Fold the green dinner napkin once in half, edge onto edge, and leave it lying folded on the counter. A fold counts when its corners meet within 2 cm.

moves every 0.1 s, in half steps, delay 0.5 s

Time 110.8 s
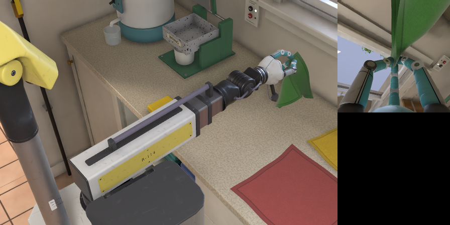C542 R592735569578515560439501579005t500492646i509508648m491508647e524726517

hold
hold
hold
hold
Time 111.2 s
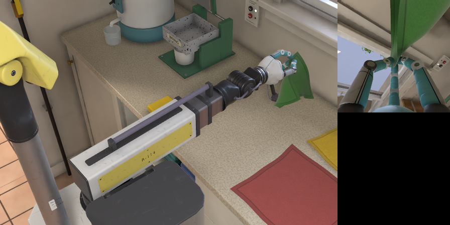C542 R592735569578515560439501579005t500492646i509508648m491508647e524726517

hold
hold
hold
hold
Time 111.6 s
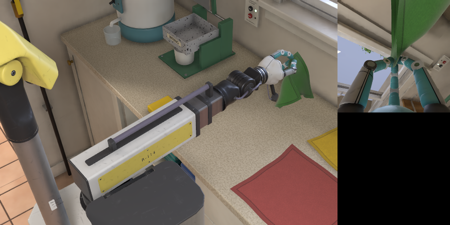C542 R592735569578515560439501579005t500492646i509508648m491508647e524726517

hold
hold
hold
hold
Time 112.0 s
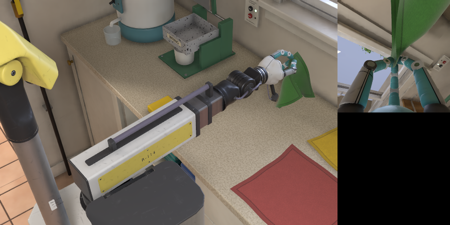C542 R592735569578515560439501579005t500492646i509508648m491508647e524726517

hold
hold
hold
hold
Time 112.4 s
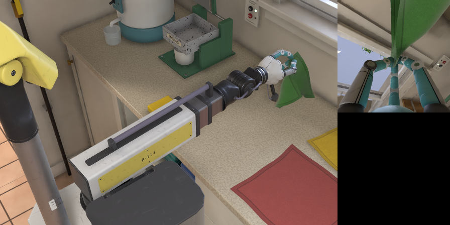C542 R592735569578515560439501579005t500492646i509508648m491508647e524726517

hold
hold
hold
hold
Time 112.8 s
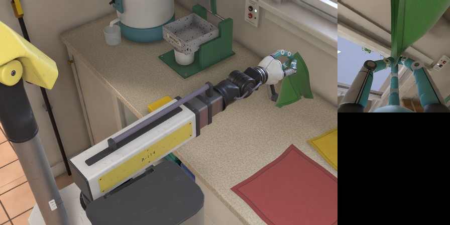C542 R592735569578515560439501579005t500492646i509508648m491508647e524726517

hold
hold
hold
hold
hold
